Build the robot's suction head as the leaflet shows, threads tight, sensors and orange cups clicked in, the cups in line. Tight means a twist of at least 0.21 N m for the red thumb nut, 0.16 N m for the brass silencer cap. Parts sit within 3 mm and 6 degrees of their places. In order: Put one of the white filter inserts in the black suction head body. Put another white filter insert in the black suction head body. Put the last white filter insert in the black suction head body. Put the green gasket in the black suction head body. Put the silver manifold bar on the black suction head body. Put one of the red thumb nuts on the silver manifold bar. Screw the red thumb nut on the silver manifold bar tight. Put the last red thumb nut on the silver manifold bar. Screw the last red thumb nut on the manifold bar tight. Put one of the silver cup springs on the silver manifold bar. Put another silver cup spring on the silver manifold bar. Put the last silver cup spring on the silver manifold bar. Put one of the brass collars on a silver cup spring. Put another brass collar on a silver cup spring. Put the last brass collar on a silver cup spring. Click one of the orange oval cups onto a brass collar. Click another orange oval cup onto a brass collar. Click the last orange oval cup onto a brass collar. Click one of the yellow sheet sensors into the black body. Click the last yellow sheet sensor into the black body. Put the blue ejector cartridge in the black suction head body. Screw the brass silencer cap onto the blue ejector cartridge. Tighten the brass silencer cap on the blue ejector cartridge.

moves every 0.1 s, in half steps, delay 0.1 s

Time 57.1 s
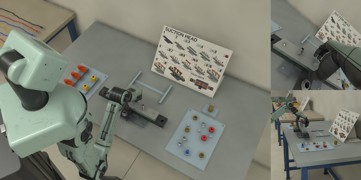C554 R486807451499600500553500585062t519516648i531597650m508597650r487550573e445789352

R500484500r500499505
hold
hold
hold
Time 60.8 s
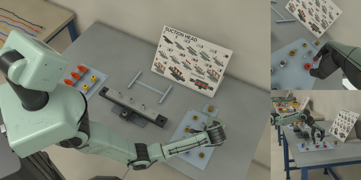C554 R584815405499600500537500593024t519526648i520586650m508553590r487548580e495775359

hold
hold
R492520501
R486540502
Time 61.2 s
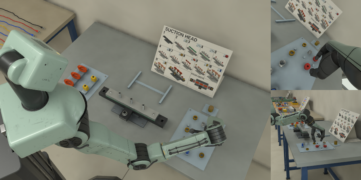C554 R584815405500600500538500593024t519526648i520586650m508553590r487548580e495775360

R488546502
R492540501500498498500
R496532499
R500524500t500501500
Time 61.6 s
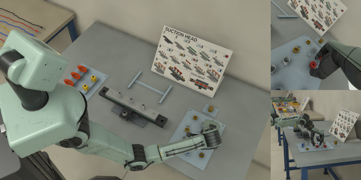C554 R582825405500600500537500593024t519526648i520586650m508553590r487548580e492777359

R500514500t500504500i500497500
R500506500
Rt500504500
R500500500t500503500i500497500
